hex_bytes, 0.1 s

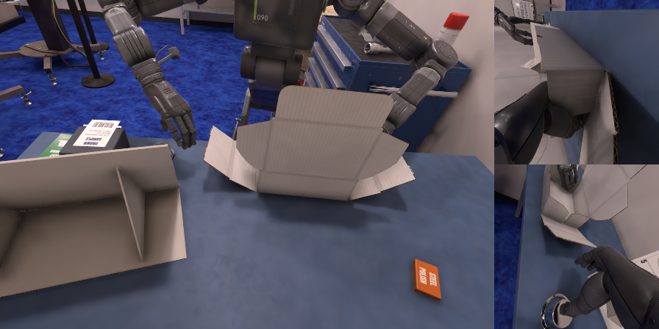R -151 420 545, -4 100 -7, 83 -1 -56, 81, tips 15 -1 125, 21 95 127, 4 95 125, -13 96 122, -28 96 106. L 297 479 461, -5 71 -70, 99 -6 -13, 0, tips 15 -38 124, 21 -52 125, 4 -51 125, -13 -49 122, -27 -48 109. Base. Camera 503, 5 69 72, 100 -8 0

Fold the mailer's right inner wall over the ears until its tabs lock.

8037F98168008008004057FE8B880E7F87CF8198007C5800800800800800800800800800800800800800FE8800800800800800800800800800800800800800800800800800800
